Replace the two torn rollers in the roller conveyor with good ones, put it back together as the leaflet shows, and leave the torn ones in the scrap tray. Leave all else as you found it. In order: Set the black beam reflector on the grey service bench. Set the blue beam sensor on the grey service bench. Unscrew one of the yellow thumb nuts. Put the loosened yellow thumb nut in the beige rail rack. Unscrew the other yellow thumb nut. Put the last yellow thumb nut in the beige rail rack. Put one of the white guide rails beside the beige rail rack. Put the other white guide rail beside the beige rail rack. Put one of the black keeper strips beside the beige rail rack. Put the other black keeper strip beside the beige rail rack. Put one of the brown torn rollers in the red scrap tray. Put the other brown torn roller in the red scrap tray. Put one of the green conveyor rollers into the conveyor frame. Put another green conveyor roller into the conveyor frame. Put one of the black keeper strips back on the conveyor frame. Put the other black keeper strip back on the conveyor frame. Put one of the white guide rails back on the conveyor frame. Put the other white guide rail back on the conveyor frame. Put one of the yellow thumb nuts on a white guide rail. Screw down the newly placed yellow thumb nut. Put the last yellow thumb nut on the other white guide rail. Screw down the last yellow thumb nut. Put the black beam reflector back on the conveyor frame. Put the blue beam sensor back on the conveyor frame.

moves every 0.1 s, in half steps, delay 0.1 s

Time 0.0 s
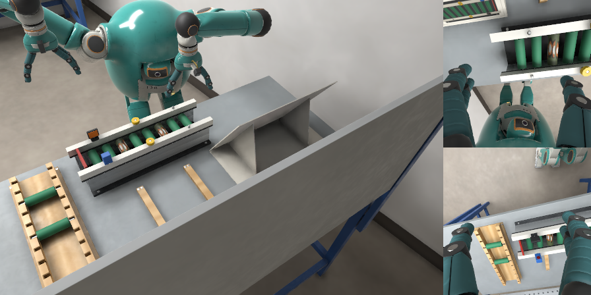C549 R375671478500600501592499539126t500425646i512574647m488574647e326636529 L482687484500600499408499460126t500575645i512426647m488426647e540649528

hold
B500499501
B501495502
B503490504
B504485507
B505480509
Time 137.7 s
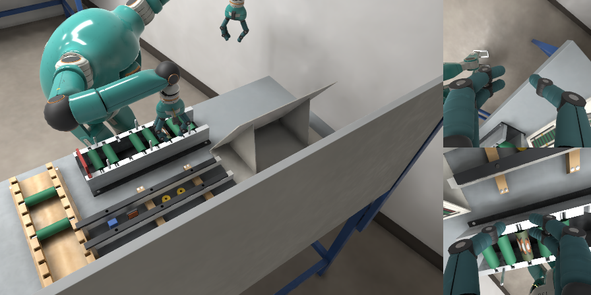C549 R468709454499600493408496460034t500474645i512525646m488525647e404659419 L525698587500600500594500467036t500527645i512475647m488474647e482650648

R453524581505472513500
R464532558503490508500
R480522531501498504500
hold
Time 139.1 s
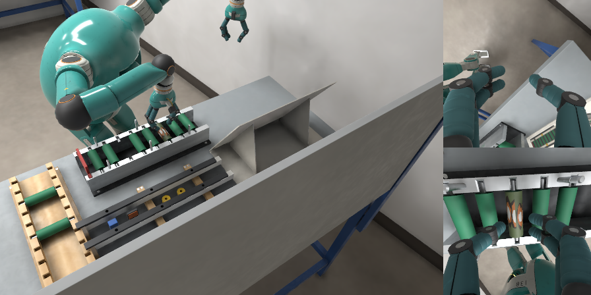C549 R458715470491599494417490445034t500474645i512525646m488525647e410659420 L525698587500600500594500467036t500527645i512474647m488474647e482650648

R501550497
R500540500t500503501i500497501m500495500
R500524500t500504501i500496501
R500512500t500504500i500495500m500495500
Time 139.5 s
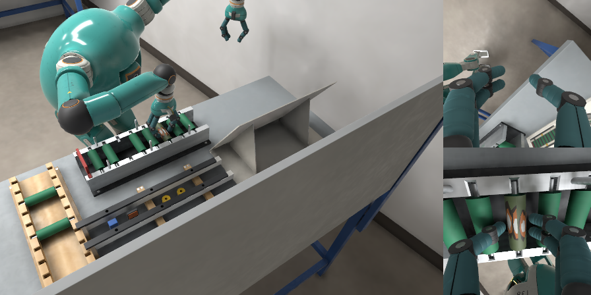C549 R459725470491599494417490445032t500475645i512525646m488525647e411663419 L525698587500600500594500467036t500527645i512474647m488474647e482650648

Rt500499500i500494500m500495500
Rt500505499i500496499m500496499
Rt500513496i500491497m500490497
Rt500521492i500486494m500485494
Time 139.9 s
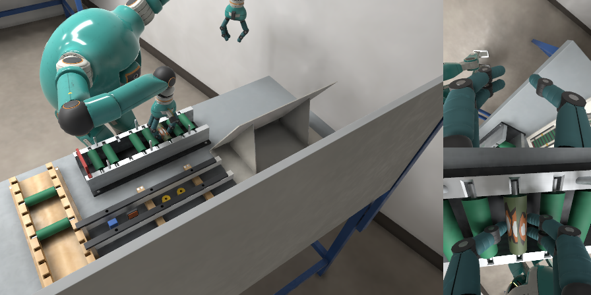C549 R459726469492599494417490445026t500477645i512521647m488521647e411664419 L524698587500600500594500467036t500527645i512475647m488474647e482650648

R500502500t500522491i500484494m500484494
Rt500522491i500483494m500483494
R500498500
R500484500e494486500
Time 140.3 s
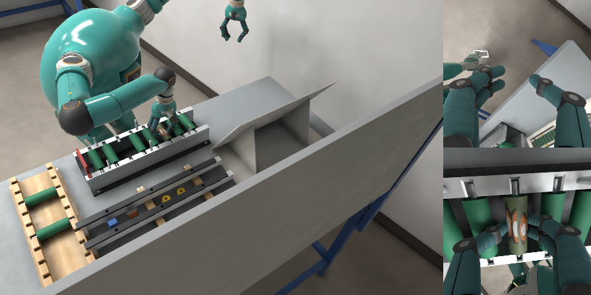C549 R459726469491599494417490445024t500479645i512520646m488520647e411664419 L525698587500600500594500467036t500527645i512475647m488474647e482650648

R500464500
R500448500
R501440497
R508442486501504497500
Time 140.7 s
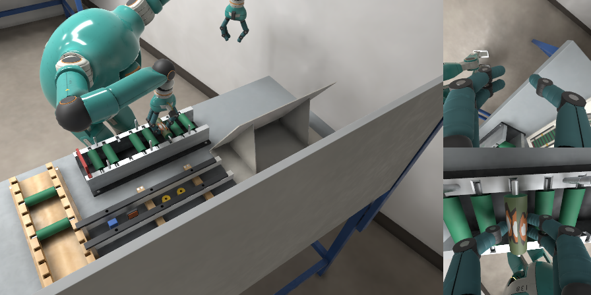C549 R459718469492599494417490445024t500479645i512520646m488520647e410660420 L525698587500600500594500467036t500527645i512475647m488474647e482650648

R515452471500510496500
R530468444501522491500
R544484418502530489500
R549496403504534488500
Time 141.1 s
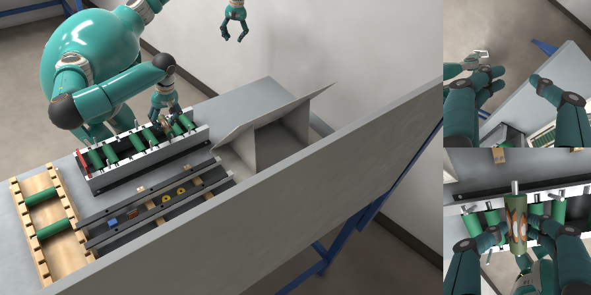C549 R464709460496600496411495455024t500479645i512520646m488520647e406658419 L525698587500600500594500467036t500527645i512475647m488474647e482650648

R552502400505538485500
R555506401505538485500e485506495
R558510402505538485500e495504498
R560512403508538486500
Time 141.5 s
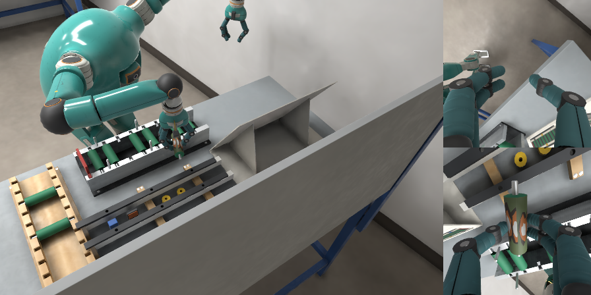C549 R476709439505600501402505482024t500479645i512520646m488520647e401661417 L525698587500600500594500467036t500527645i512475647m488474647e482650648

R561514405508538486500
R563516406508536486500
R567518409510536488500
R567520411510536488500
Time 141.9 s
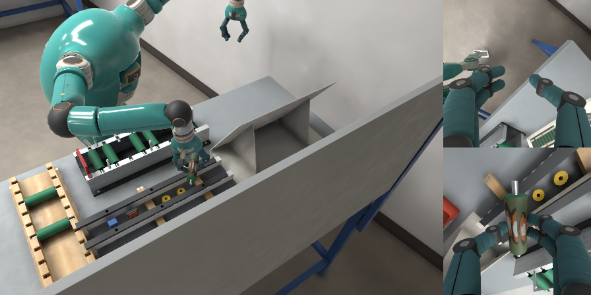C549 R490712418515599505402515511024t500479645i512520646m488520647e405663417 L525698587500600500594500467036t500527645i512475647m488474647e482650648

R565520416510536488500
R557518430509530490500
R546514445508524493500
R528508471
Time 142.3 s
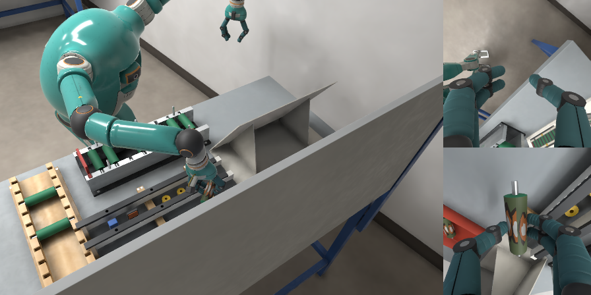C549 R503717401524597509409519536024t500479645i512520646m488520647e417669420 L525698587500600500594500467036t500527645i512475647m488474647e482650648

R510502492499504498500
hold
R501498502499500498500
B501500501
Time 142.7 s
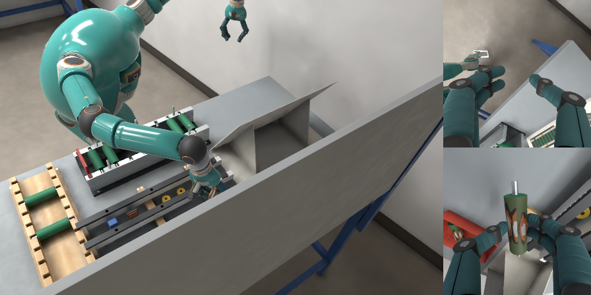C549 R505717398526596509410520539024t500479645i512520646m488520647e422670422 L524698587500600500594500467036t500527645i512475647m488474647e482650648

B509501504
B524503511
B539505519
B549506524
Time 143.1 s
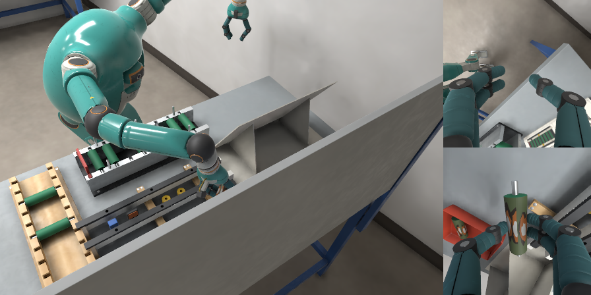C549 R514716400526596510410521537024t500479645i512520646m488520647e428670422 L529697589501600500595499469036t500527645i512474647m488474647e485650648

B553507525
B549506524
B539505520
B525503513
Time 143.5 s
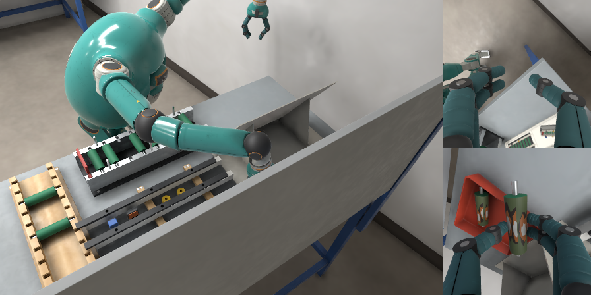C549 R549718406525596512407520530024t500479645i512520646m488520647e459670421 L550698595500600500597500476036t500527645i512475647m488474647e500650651

hold
hold
R494496502 B500500500
R516510513
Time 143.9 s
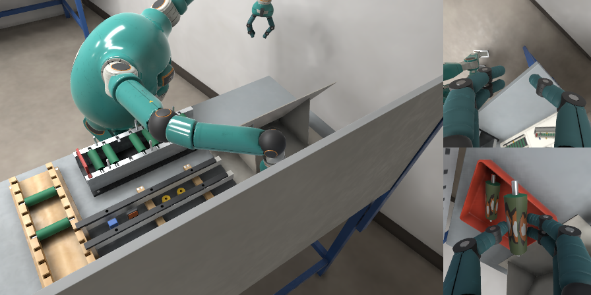C549 R554717407525596512407521529024t500479645i512520646m488520647e469670421 L552698597500600500597500477036t500527645i512474647m488474647e504650652

R539530524
R537544525
R525550516502500499500
R514554510
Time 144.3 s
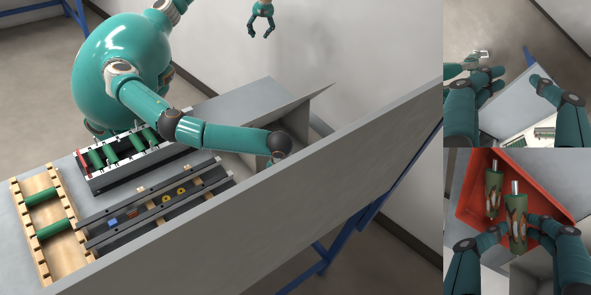C549 R561724412525596512406520529024t500479645i512520646m488520647e474673424 L553698597500600500597500478036t500527645i512475647m488474647e504650652

R508552504
R503542501
R500528500t500516494i500488496m500486495
R500512500t500506498i500496499m500495499
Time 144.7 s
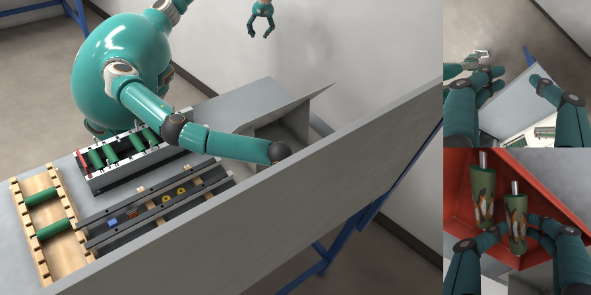C549 R563735412525596513406520529024t500479645i512520646m488520647e476678425 L553698597500600500597500477036t500527645i512475647m488474647e504650652

R500504500t500499500i500501500m500501500
Rt500498500i500502500m500502500
Rt500497500i500503500m500503500
Rt500497500i500503500m500504500
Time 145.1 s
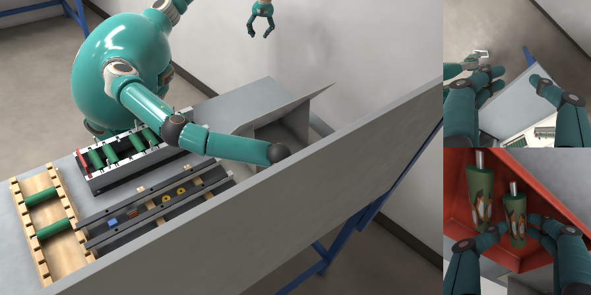C549 R563736412525596513407520529027t500477645i512522647m488522647e476679425 L553698597500600500597500477036t500527645i512475647m488474647e504650652

Rt500497500i500503500
hold
hold
Rt500499500
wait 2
R495482498
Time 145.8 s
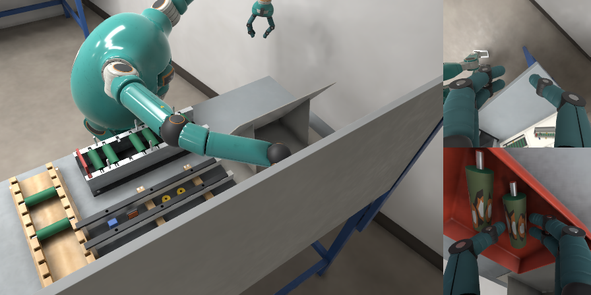C549 R563736412525596513406520529035t500474645i512525647m488526647e476679425 L553698597500600500597500477036t500527645i512475647m488474647e504650652

R490462495
R481446494
R473442495
R471444496
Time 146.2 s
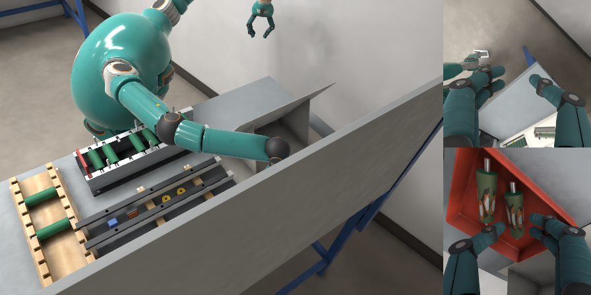C549 R560727411525596513407520529035t500473645i512525647m488526647e474676424 L553698597500600500597500477036t500527645i512475647m488474647e504650652

R473452497
R482472498
hold
hold
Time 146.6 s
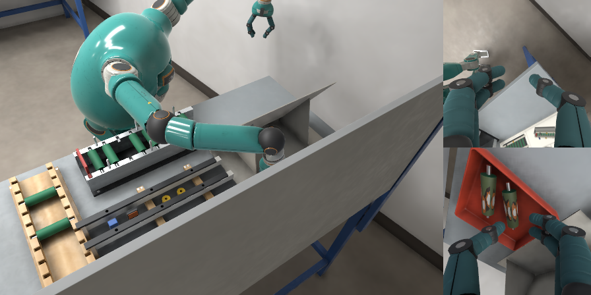C549 R555719411525596513407520529035t500473645i512525647m488526647e468671420 L553698597500600500597500477036t500527645i512474647m488474647e504650652

hold
B500499497
B498498490
B496496478
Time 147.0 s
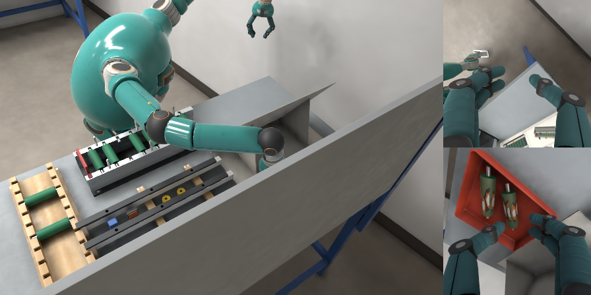C549 R554719410525596513407520530035t500473645i512525647m488526647e468671420 L553698596500600500597500477036t500527645i512475647m488474647e504650652

B495493467
B493491456
B491489447
B490487439
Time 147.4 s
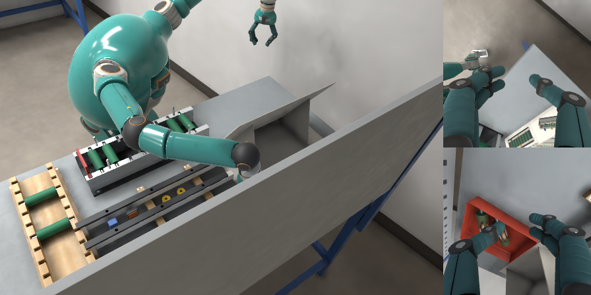C549 R534719393526596510411520540035t500473645i512525647m488526647e453671414 L555698578500600500594500466036t500527645i512475647m488474647e511650641

B489486433
B488486428
B488485425
B487485423
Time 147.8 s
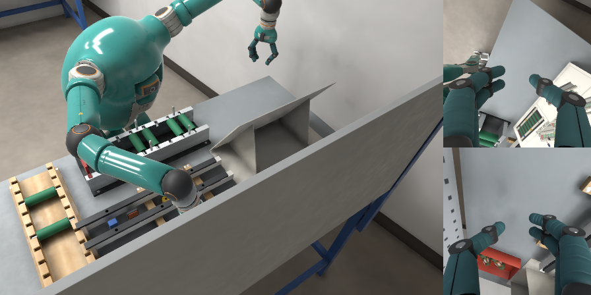C549 R492719367528596504421520558035t500473645i512525647m488526647e418671405 L551698544500600500585500447036t500527645i512475647m488474647e521650616

B487485423
B488485426
B489486430
B489487436
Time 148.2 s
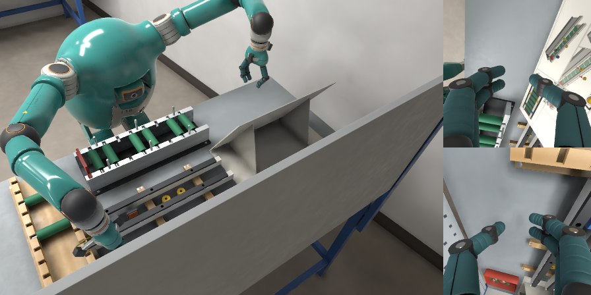C549 R441719350528596498436520574035t500473645i512525647m488526647e377671404 L539698508500600500570500429036t500527645i512475647m488474647e527650585

B490488443
B492490451
B494492460
B496494471
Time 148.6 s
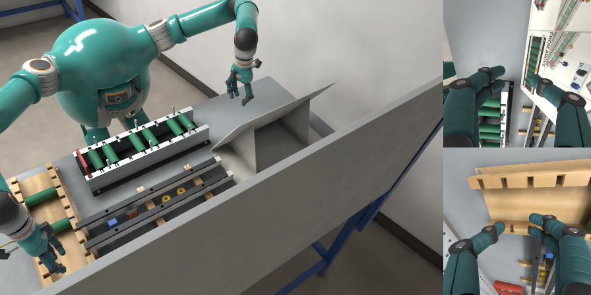C549 R402719345527596493450520584035t500473645i512525647m488526647e347671409 L525698485500600500558500418036t500527645i512475647m488474647e526650561

B497497483
hold
hold
hold
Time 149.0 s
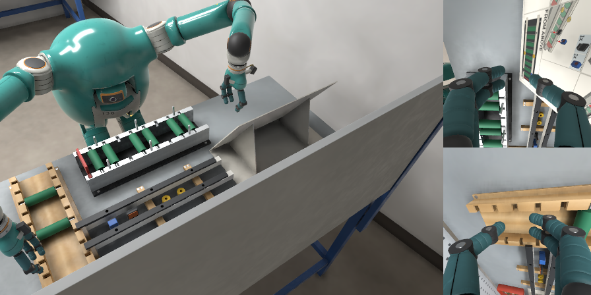C549 R392719345527596492453520586035t500473645i512525647m488526647e337671412 L521698479500600500554500416036t500527645i512475647m488474647e525650553

hold
hold
hold
hold
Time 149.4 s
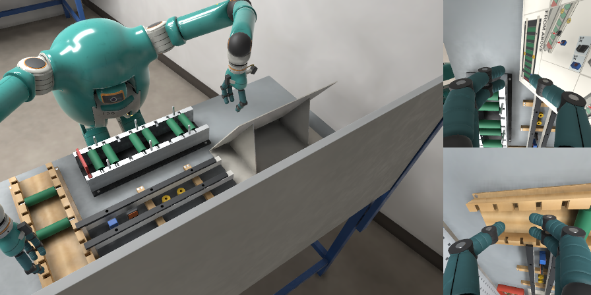C549 R393719345527596492453520586035t500473645i512525647m488526647e337671412 L521698479500600500554500416036t500527645i512475647m488474647e525650553

R499500503t500499500i500501500m500501500
R498500518501498504500t500497500i500503500m500502500
R495500538502498510500t500498500
R493500562504496516500
R490498583505494519500
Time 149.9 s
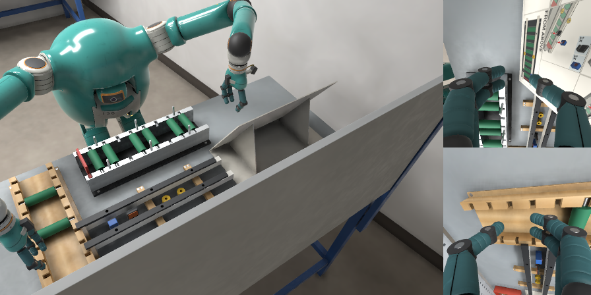C549 R392719349523597493452518586039t500471645i512527647m488527647e334670413 L521698479500600500554500416036t500527645i512475647m488474647e525650553

R487498592506494523500
R488500594508494523500
R489500581508496521500
R493500560506496517500
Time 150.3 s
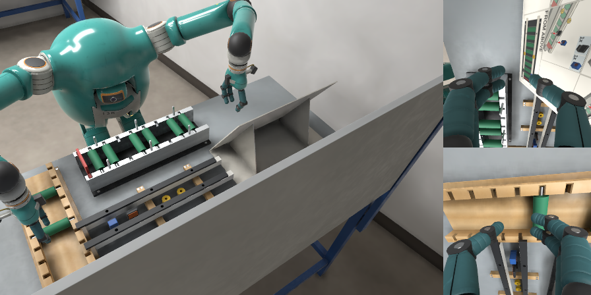C549 R389719368508600497446507584039t500471645i512528647m488527647e326666416 L521698479500600500554500416036t500527645i512475647m488474647e525650553

R497500533
R500500511
hold
R500500500
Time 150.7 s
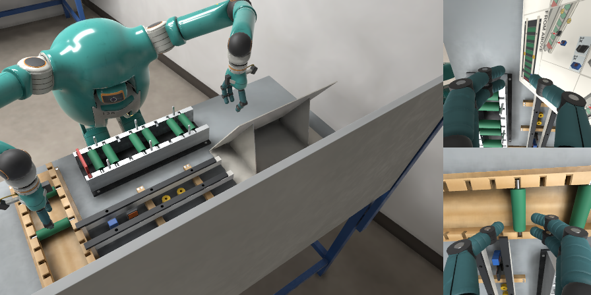C549 R388719377500600499444501583039t500471645i512528647m488527647e325666417 L521698479500600500554500416036t500527645i512474647m488474647e525650553

R500504500
R498520501
R496540501
R494552502
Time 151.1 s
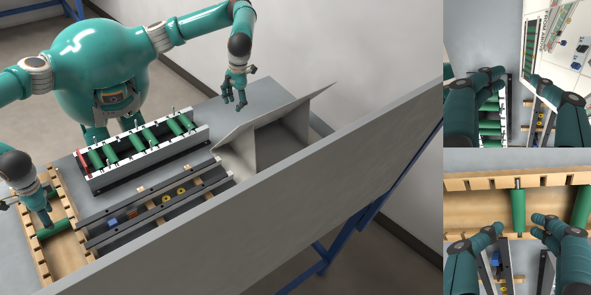C549 R388720377500600500444500583039t500471645i512528647m488527647e324666417 L521698479500600500554500416036t500527645i512475647m488474647e525650553

R496556501
R498546501e501508497
R500534500t500504500i500496500m500495500
R500520500t500511500i500489500m500494500
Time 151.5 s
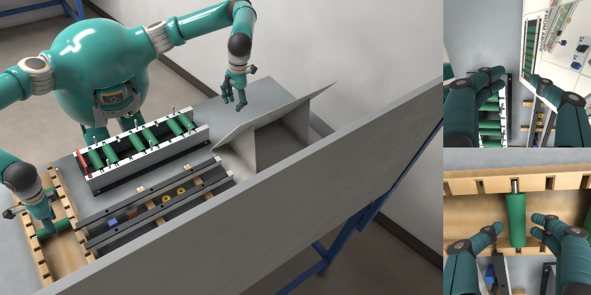C549 R387732377500600500444500583039t500471645i512528647m488527647e323669417 L521698479500600500554500416036t500527645i512475647m488474647e525650553

R500510500t500510500m500494500
R500504500t500505500i500495500m500494500
Rt500502499m500498499
Rt500509496i500492497m500493497
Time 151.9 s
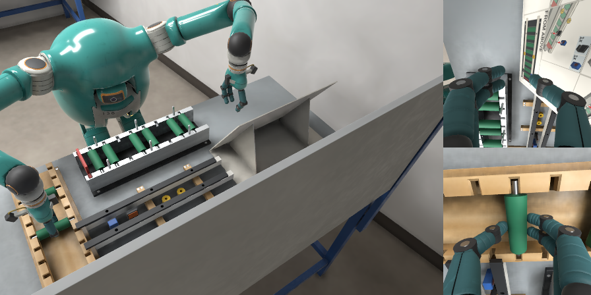C549 R387734377500600500444500583026t500478646i512522647m488522647e323670416 L521698479500600500554500416036t500527645i512475647m488474647e525650553

Rt500518493i500486495m500488495
Rt500523490i500483493m500484494
Rt500522491i500483494
R500496500m500485495
R500478500
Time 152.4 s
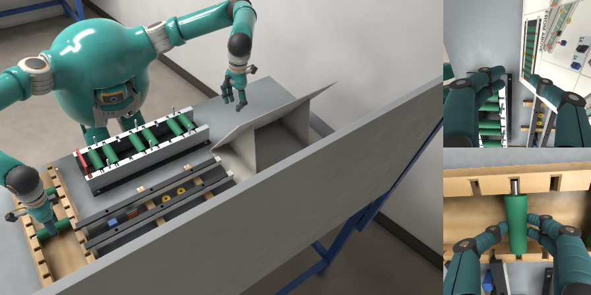C549 R387735377500600500444500583024t500479645i512520646m488520646e323670416 L521698479500600500554500416036t500527645i512474647m488474647e525650553

R501456502
R508434510500496500500
R519422523500488500500
R536422544499478503500
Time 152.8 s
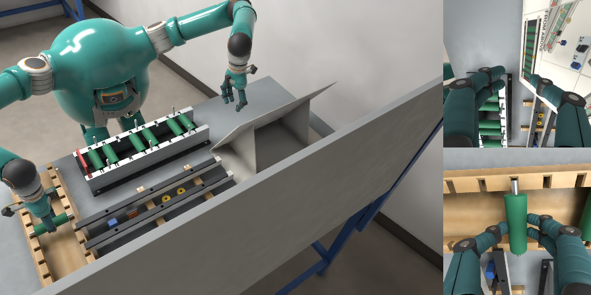C549 R388726378500600500443500582024t500479645i512520646m488520646e323667417 L521698479500600500554500416036t500527645i512475647m488474647e525650553

R551430564499468503500
R563442577499462503500e535472496
R567454584501460502500
R568464586501458504500
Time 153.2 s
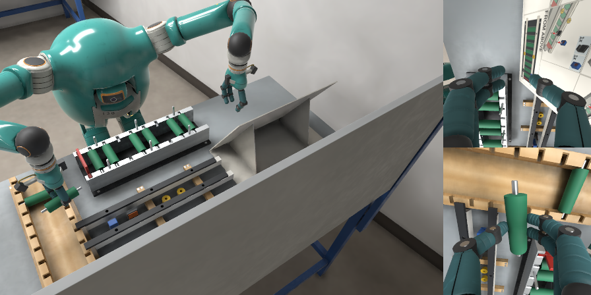C549 R400710393499600498424500565024t500479645i512520646m488520646e331661416 L521698479500600500554500416036t500527645i512475647m488474647e525650553

R569470588501458504500
R569474589501456502500
R569478589501456502500e567480497
R572484591501456504500
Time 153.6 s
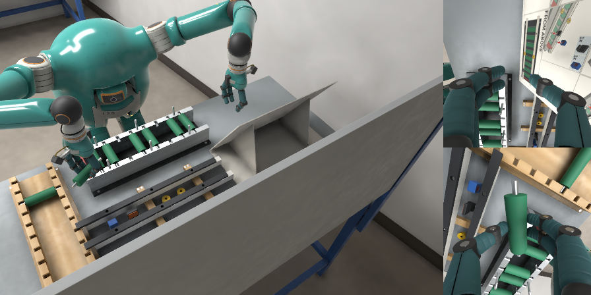C549 R413704410497600498409498540024t500479645i512520646m488520646e341658415 L521698479500600500554500416036t500527645i512475647m488474647e525650553

R572488591501456504500
R572492591501456504500
R572494591501456504500
R572498591501456502500e595488520
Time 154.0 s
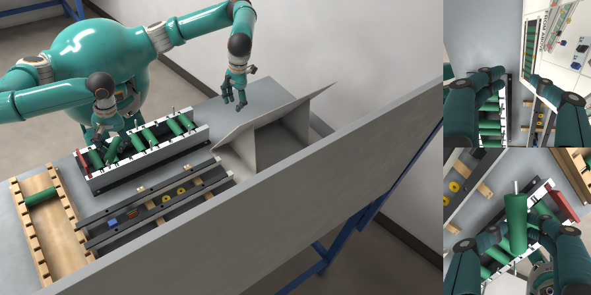C549 R428701430495600497400495508024t500479645i512520646m488520646e359655415 L521698479500600500554500416036t500527645i512475647m488474647e525650553

R570504591501456502500e593488527
R570510591501456504500
R569516589501456504500
R568526586503458503500
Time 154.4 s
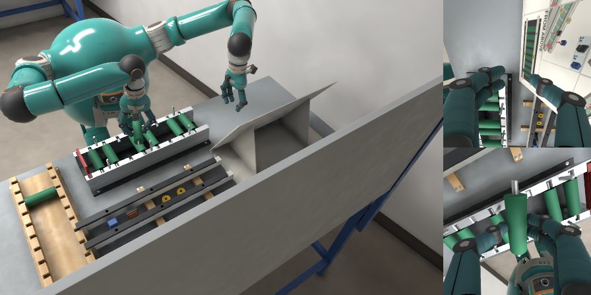C549 R444702450493600495404492474024t500479645i512520646m488520646e381653421 L521698479500600500554500416036t500527645i512474647m488474647e525650553

R564538581503462503500
R548548559501470502500
R528550536500482500500
R512532515502492499500
